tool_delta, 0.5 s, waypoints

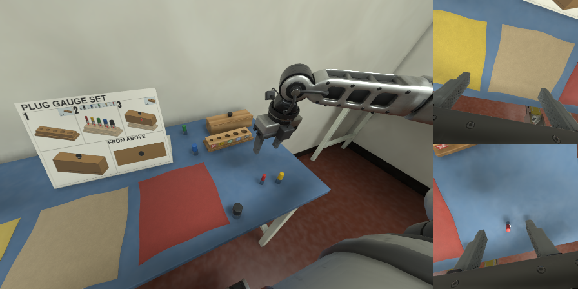R 159 320 333, -3 99 11, 94 -1 34, 63. L -502 249 113, 0 100 0, 94 0 34, 110. Base. Head -20 43. Camera 1338, 0 68 73, 100 0 0

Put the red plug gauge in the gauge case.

R458493550501511500479 L500500500 B500500500 E501500
